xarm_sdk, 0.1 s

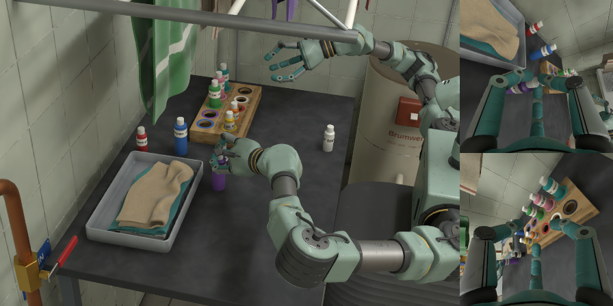R 540 -383 154, 89 25 -39, -38 -10 -92, 51, tips 0 -33 147, 29 16 147, -29 17 147. L 590 30 115, 74 -56 -38, 30 -23 93, 13, tips 0 11 143, 15 -6 145, -15 -6 144. Base. Camera 270 1289 1027, 19 -80 -57, -97 -25 3
right.set_servo_cartesian([540.0, -382.6, 154.2, -113.0, 0.4, -74.4])
right.set_gripper_position(305)
right.move_thumb(0.0, -33.4, 146.8)
right.move_index(29.2, 16.4, 147.0)
right.move_middle(-29.1, 16.8, 147.2)
left.set_servo_cartesian([590.0, 29.8, 115.2, 112.2, -0.2, 52.7])
left.set_gripper_position(77)
left.move_thumb(0.0, 11.2, 142.7)
left.move_index(14.8, -5.6, 144.6)
left.move_middle(-15.2, -5.8, 144.3)
base.move(0.0, 0.0, 0.0)

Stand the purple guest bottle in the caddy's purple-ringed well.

right.set_servo_cartesian([539.9, -382.5, 154.3, -113.0, 0.4, -74.4])
right.move_thumb(0.0, -33.7, 146.8)
right.move_index(28.6, 16.7, 146.9)
right.move_middle(-29.2, 17.0, 147.1)
left.set_servo_cartesian([590.1, 30.0, 117.3, 112.2, -0.2, 52.7])
left.set_gripper_position(0)
left.move_thumb(0.0, 10.7, 142.7)
left.move_index(5.3, -3.4, 140.8)
left.move_middle(-5.5, -3.6, 140.2)
base.move(-0.2, 0.2, 0.0)
